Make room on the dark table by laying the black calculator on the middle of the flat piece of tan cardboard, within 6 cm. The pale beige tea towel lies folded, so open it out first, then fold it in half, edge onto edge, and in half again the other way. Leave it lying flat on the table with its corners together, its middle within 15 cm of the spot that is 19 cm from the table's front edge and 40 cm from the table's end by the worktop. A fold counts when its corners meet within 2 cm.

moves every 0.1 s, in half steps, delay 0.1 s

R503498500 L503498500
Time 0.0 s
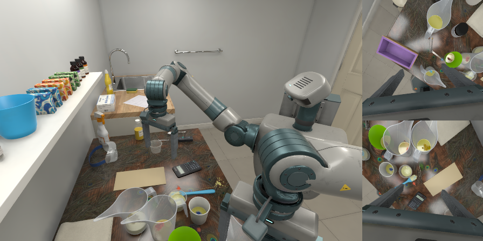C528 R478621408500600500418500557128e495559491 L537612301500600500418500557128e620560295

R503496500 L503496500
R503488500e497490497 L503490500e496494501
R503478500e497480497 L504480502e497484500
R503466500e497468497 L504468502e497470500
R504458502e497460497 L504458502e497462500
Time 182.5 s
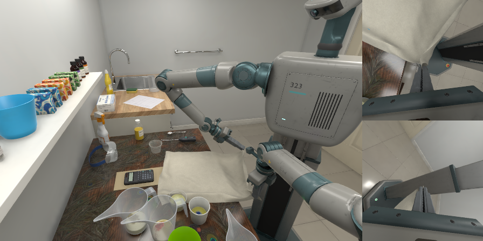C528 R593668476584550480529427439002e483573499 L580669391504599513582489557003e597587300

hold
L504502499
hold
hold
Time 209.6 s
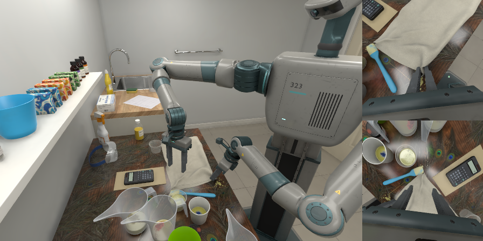C528 R495653418500600500418500557065e477554494 L540677426467591523557500582014e599623334

L503502500500500500493
L501502502500500500493
hold
hold
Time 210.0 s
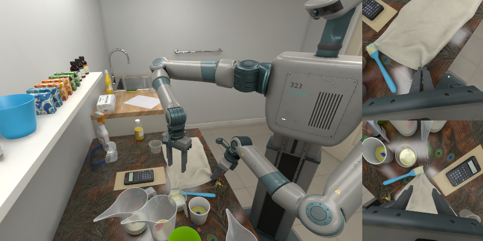C528 R495653418500600500418500557065e476554494 L540677426467592523557500582005e599623334

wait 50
L510492505
L519482510
L530478517501500502495
L537482519
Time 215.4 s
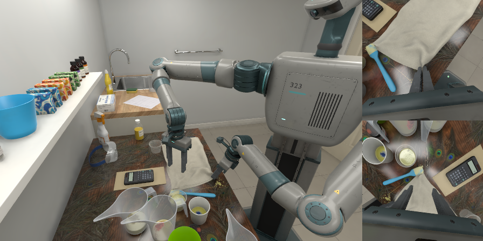C528 R494653418500600500418500557065e477554494 L542675427467592523557500582004e598623335

L530490514
hold
L507498502
hold
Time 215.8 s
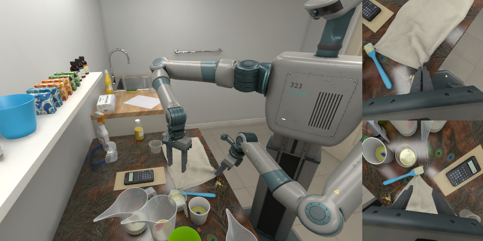C528 R495653418500600500418500557065e476554494 L546673429466591523557500582003e599624336

hold
hold
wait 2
R511532491500486500507
R519564479500472500512
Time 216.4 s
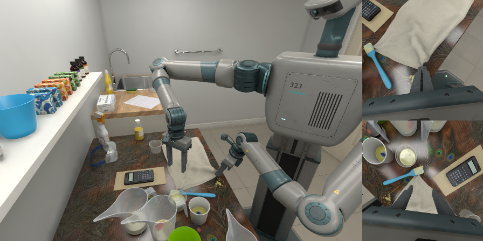C528 R495653418500600500418500557065e476554494 L546674429466591523557500582003e599624336

R525588471500462500500e463530422
R525588471500462500500
R519578479498472501500
R515566487498482501500
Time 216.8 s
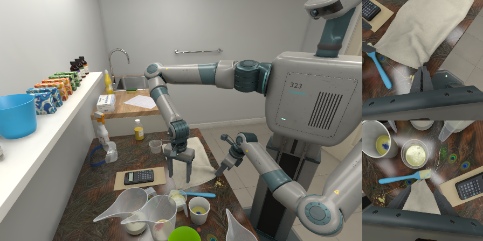C528 R498667413500600501408500539077e471559483 L546674429466591523557500582003e599624336

R510554494
R506544498
R503528500
hold
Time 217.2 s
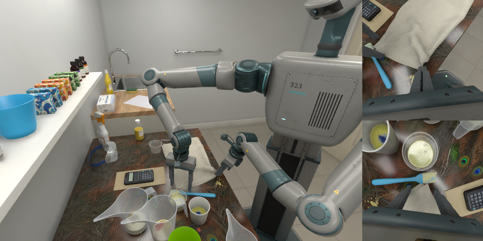C528 R499677412500600500406500534077e469563476 L546674429466591523557500582003e599624336

R501506502500500500488
hold
hold
hold
